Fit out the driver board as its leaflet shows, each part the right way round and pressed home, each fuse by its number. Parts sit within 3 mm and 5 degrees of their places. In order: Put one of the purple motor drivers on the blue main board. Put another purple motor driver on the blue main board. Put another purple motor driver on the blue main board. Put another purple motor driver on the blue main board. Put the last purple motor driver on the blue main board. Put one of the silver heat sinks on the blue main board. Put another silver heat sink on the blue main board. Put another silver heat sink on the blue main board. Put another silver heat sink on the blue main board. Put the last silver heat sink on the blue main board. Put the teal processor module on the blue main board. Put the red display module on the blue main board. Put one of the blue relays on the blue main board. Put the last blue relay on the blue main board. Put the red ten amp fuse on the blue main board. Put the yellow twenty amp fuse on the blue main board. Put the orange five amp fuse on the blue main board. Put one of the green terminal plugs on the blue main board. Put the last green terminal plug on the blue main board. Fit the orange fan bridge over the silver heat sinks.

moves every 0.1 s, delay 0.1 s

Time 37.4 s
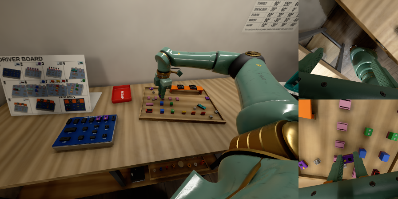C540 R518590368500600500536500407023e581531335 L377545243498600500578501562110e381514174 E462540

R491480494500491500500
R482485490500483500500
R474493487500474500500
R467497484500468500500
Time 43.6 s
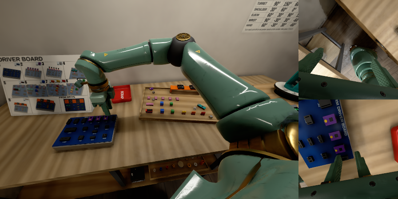C540 R454586334499600500490500599030e524519336 L377546243498600500578501562110e381514174 E462540

R561500517500502499500
R561499517
R561500517499502499500
R561501518
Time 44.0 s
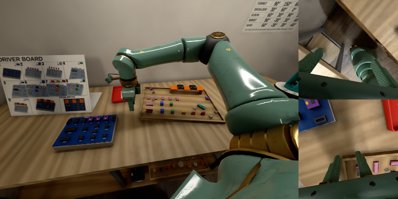C540 R484585342499600500493500600034e557520340 L377546243498600500578501562110e381514174 E462540

R561500518500502499500
R562499518
R562499518500502499500
R561500518
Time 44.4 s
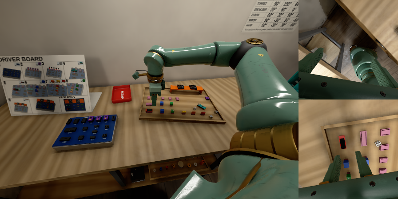C540 R507585349499600500495500600034e576523336 L377545243498600500578501562110e381514174 E462540

R561501518500502498500
R562501518
R562501517499502499500
R562501517
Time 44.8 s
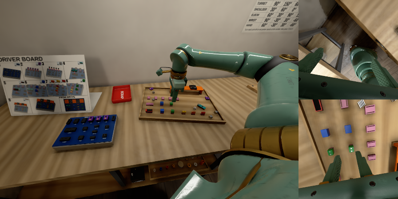C540 R533585357499600500497500600034e597531326 L377545243498600500578501562110e381514174 E462540

R561501517500502499500
R561500517
R560500517500502498500
R561501518500502498500
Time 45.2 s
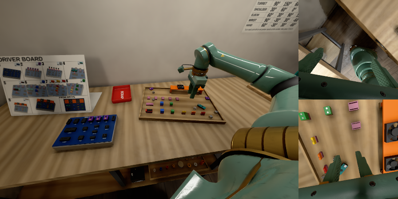C540 R559585365499600500500500600034e610542314 L377545243498600500578501562110e381514174 E462540

R558505518500502499500e508512487
R552511516
R542516512500501499500
R529517507
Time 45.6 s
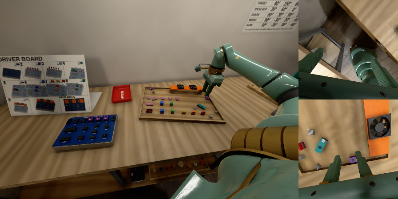C540 R583589372499600499502501600034e614547308 L377545243498600500578501562110e381514174 E462540

R516514503
R507508501
R502504501
R501501500
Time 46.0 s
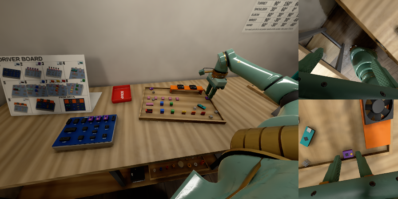C540 R589594373499600499503501600034e615549306 L377545243498600500578501562110e381514174 E462540

hold
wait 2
R500502499500501500500
R499505499500502500500
R500508499
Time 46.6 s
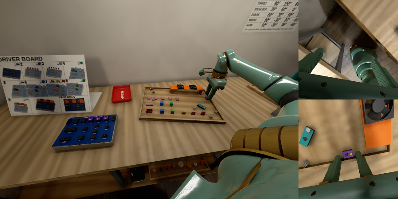C540 R589594373500600500503500600034e615549306 L377545243498600500578501562110e381514174 E462540

R500509499
R500507499
R500503500
hold
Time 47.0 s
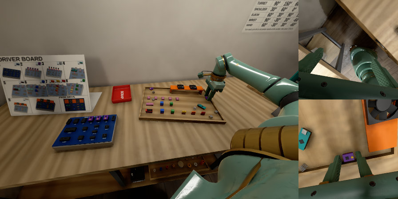C540 R589598373500600499504501600034e615549305 L377545243498600500578501562110e381514174 E462540

hold
R500500500500500500466
hold
hold
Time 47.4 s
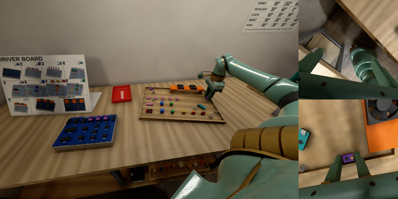C540 R589598373500600499504501600023e615549305 L377545243498600500578501562110e381514174 E462540

R501499499
hold
hold
hold
R500497500
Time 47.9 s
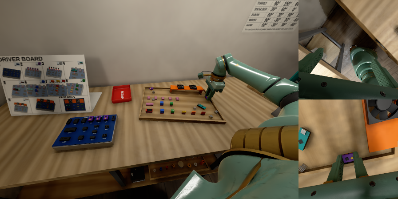C540 R589598373500600499504501600023e615549305 L377545243498600500578501562110e381514174 E462540

R500493500
R500487500
R500482500e499499501
R500485500
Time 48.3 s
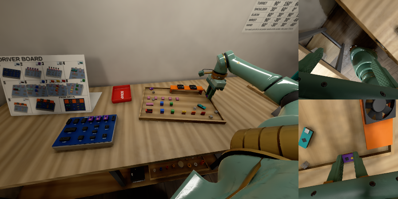C540 R589594373500600500504500600023e615549305 L377545243498600500578501562110e381514174 E462540

R500491499
hold
hold
hold
R500496500
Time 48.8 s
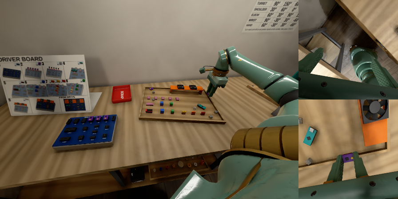C540 R589591373500600499504501600023e615548306 L377545243498600500578501562110e381514174 E462540

R499491499500501500500
R494484498500504500500
R486480496500507499500
R473485492500513499500
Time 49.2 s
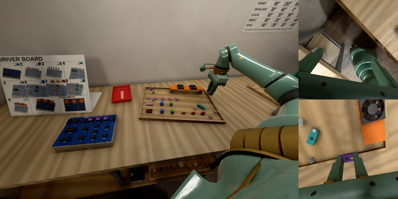C540 R588587373500600500507500600023e614547307 L377545243498600500578501562110e381514174 E462540

R461492488500520500500
R451497485500525501500
R444499484500528501500
R443499483500529501500
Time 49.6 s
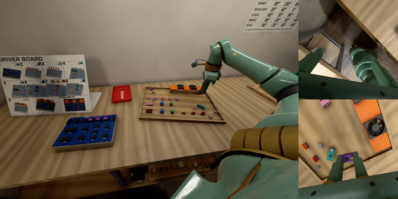C540 R572583369501600500535500594023e612545310 L377545243498600500578501562110e381514174 E462540

R443500483500530501500
R443500483500530501500
R442500482500530501500
R441500483500530502500
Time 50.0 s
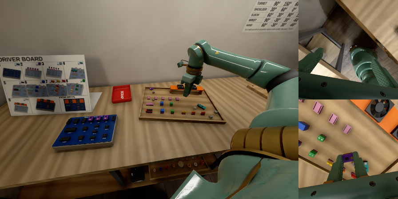C540 R547583362501600500572499569023e605537319 L377545243498600500578501562110e381514174 E462540

R440500483500530502500
R441500483500529501500e460479524
R441501483500529501500
R441500484500530502500
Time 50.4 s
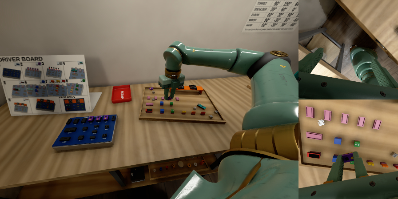C540 R522583354501600500595499531023e590528330 L377545243498600500578501562110e381514174 E462540

R441499484500530502500
R441499483500530501500
R440499482500530501500
R441499483500530501500
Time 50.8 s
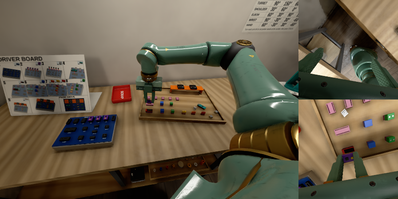C540 R496583347501600500599499485023e567524339 L377545243498600500578501562110e381514174 E462540

R442499483500529501500e444497503
R442500483500529502500
R441500483500530502500
R441500484500530501500
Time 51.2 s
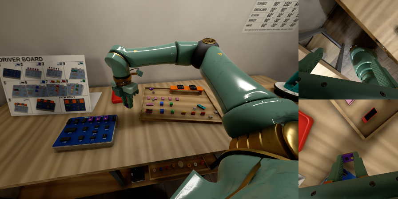C540 R471584339501600500583500444023e542524341 L376546243498600500578501562110e381514174 E462540

R441500484501530501500
R442499483501529501500
R443499483500529501500
R446502484500527501500
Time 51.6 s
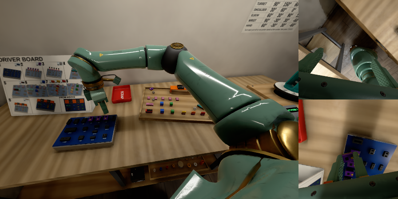C540 R443583331501600500545499411023e510526332 L376546243498600500578501562110e381514174 E462540

R454506486501523501500
R467509491501516502500
R480511495501510502500
R491508499501505501500
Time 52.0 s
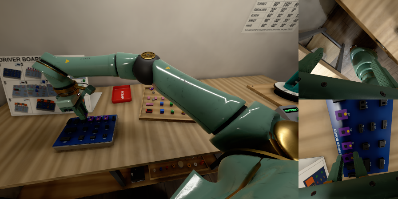C540 R426586325501600500518500402023e498529323 L376546243498600500578501562110e381514174 E462540

R498504501
R500502501
hold
hold
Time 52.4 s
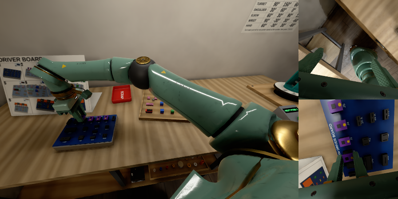C540 R424589325500600501513501401023e495531321 L376546243498600500578501562110e381514174 E462540

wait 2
R501501499
R501503499
R501505500
R500505500
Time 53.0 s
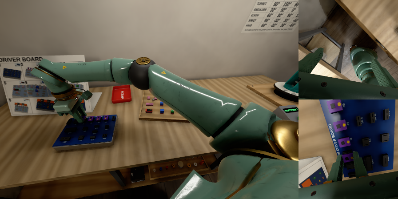C540 R424590325500600501513501401023e495532321 L376546243498600500578501562110e381514174 E462540

R500505499
R501505499
hold
R501503499
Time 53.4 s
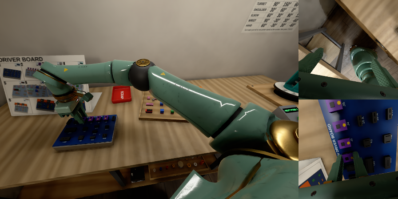C540 R424592325500600501513501401023e495533321 L376546243498600500578501562110e381514174 E462540

hold
R501501499
R501499500
hold
R501498499
hold
R501499499
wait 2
R501499499500500500515
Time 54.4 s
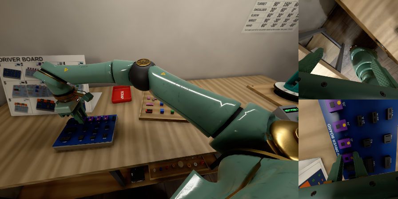C540 R424592325500600501513501401023e495533321 L376546243498600500578501562110e381514174 E462540

R501499499500500500507
hold
hold
R500498500
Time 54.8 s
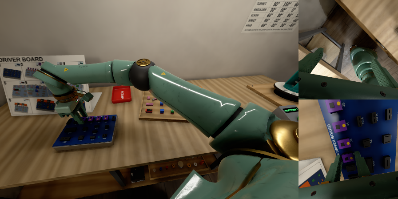C540 R424591325500600501513501401030e495533322 L376546243498600500578501562110e381514174 E462540

R500493500
R503485502
R508476507500499500500
R517475515500497499500
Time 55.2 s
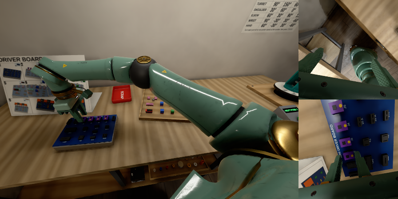C540 R425587326500600501514501401030e496531322 L376546243498600500578501562110e381514174 E462540

R527483524500495499500
R536492532501494499503
R543496539501493498500
R547498542501492498497
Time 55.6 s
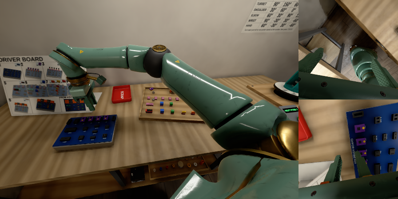C540 R438581338501600502521502402033e506525329 L376546243498600500578501562110e381514174 E462540

R547499542501492498500
R547499543501492497500
R546499543500492497500
R546499543500493498500
